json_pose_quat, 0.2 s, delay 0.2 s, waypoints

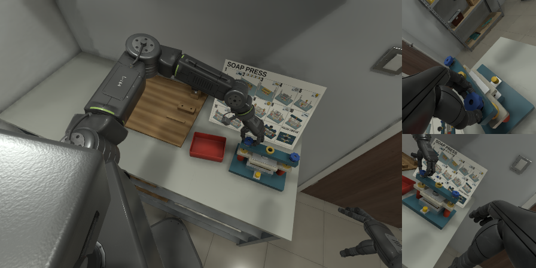R 542 -188 251, -10 26 -96, 72 68 12, 81, tips 13 -10 103, 18 89 104, 3 90 105, -11 90 102, -24 88 86. L 533 167 173, -1 3 -100, -55 84 3, 25, tips 13 -21 104, 20 -59 105, 5 -59 105, -8 -35 47, -18 -35 43. Base. Camera 187 -57 753, 29 47 -83, 88 -47 4
{"right": {"position": [0.542, -0.188, 0.251], "rotation": [0.096, -0.383, -0.913, -0.104], "gripper": 0.081, "thumb": [0.013, -0.010, 0.103], "index": [0.018, 0.089, 0.104], "middle": [0.003, 0.090, 0.105], "ring": [-0.011, 0.090, 0.102], "little": [-0.024, 0.088, 0.086]}, "left": {"position": [0.533, 0.167, 0.173], "rotation": [0.000, -0.285, 0.958, 0.014], "gripper": 0.025, "thumb": [0.013, -0.021, 0.104], "index": [0.020, -0.059, 0.105], "middle": [0.005, -0.059, 0.105], "ring": [-0.008, -0.035, 0.047], "little": [-0.018, -0.035, 0.043]}, "base": [0.000, 0.000, 0.000]}

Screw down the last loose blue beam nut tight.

{"right": {"rotation": [0.096, -0.384, -0.912, -0.104]}, "left": {"position": [0.534, 0.166, 0.175], "rotation": [-0.002, 0.030, 1.000, 0.001], "gripper": 0.010, "thumb": [0.014, -0.037, 0.099], "index": [0.019, -0.049, 0.103], "middle": [0.005, -0.049, 0.102], "ring": [-0.009, -0.035, 0.047], "little": [-0.018, -0.034, 0.044]}}
